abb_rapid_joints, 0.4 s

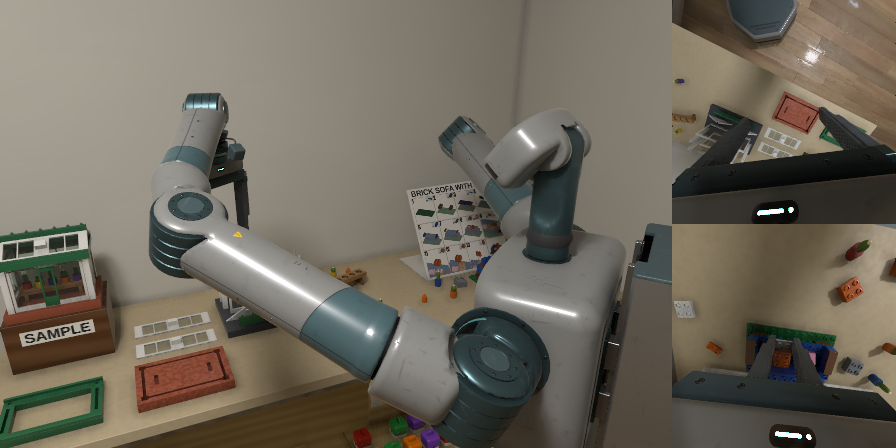R joints 118 34 110 94 -115 -55 -82, 285 -773 851, 0 0 -100, 54 84 0, 31. L joints 112 16 -83 67 105 -110 55, 668 82 1164, 0 0 -100, 0 100 0, 128. Torso joints 627. Base. Camera -84 763 1561, 53 -77 -35, -83 -55 -2
T_ROB_R: MoveAbsJ [118.2,33.6,109.8,94.0,-115.4,-55.4,-82.4], vmax, fine, tool0;
T_ROB_R: g_MoveTo 31.3;
T_ROB_L: MoveAbsJ [111.9,15.8,-82.8,67.4,105.1,-109.7,55.5], vmax, fine, tool0;
T_ROB_L: g_MoveTo 128.0;
Set_torso [627.2];
Set_base [0.0,0.0,0.0];

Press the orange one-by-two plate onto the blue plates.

T_ROB_R: MoveAbsJ [120.2,31.5,104.8,93.4,-117.4,-60.3,-78.1], vmax, fine, tool0;
